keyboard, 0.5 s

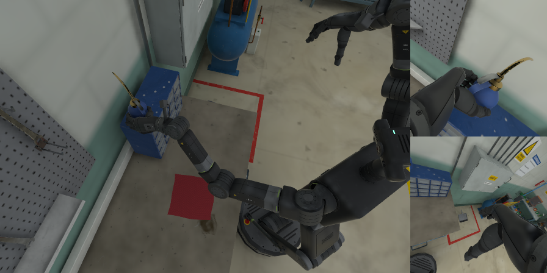R 384 451 557, 0 100 0, -51 0 86, 96, tips 15 -12 123, 21 106 124, 4 106 125, -13 107 122, -28 104 102. L -253 774 530, -43 42 80, 88 0 47, 69, tips 15 -3 125, 21 -86 125, 4 -86 125, -13 -82 122, -27 -84 109. Camera 1169, 3 88 48, 100 -4 0

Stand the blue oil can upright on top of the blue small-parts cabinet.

L> a4 f24 w41 e13 x15 thumb -2 0 0
